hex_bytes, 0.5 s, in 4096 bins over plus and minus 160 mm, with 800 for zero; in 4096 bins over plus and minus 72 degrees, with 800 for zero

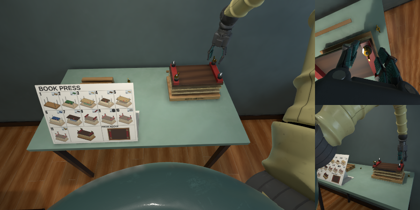R 341 529 772, 1 100 0, 83 -1 -56, 54. Head -14 52. Camera 722, 0 78 62, 100 0 0

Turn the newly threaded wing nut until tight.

8057FE80880180C1AC84F800800
